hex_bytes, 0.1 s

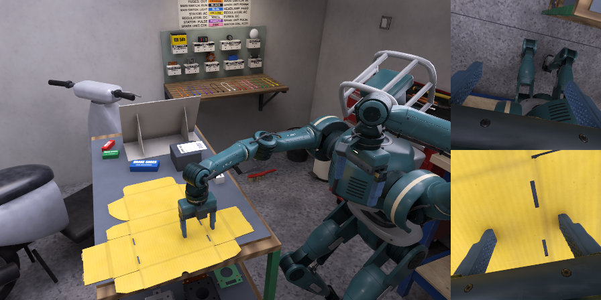R -81 719 764, 0 100 0, 91 0 41, 84. L 326 465 646, 0 100 0, -35 0 94, 110. Base. Camera 1596, 0 49 87, 100 -1 0

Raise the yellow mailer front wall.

81C8027F97FF7FE7AC3C8800800800800800800000800800800
